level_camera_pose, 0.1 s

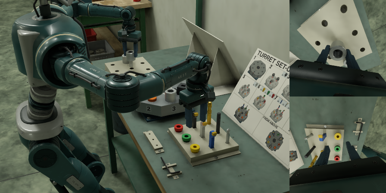R 146 646 1015, 0 100 0, -83 0 -56, 50. L -100 669 1709, 0 100 0, -90 0 44, 48. Base. Camera 798, -2 47 88, 100 4 0
R536661504500600500417500444050 L475667677500600500410500544048 B500500500

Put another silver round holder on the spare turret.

L477658669500600500410500544037
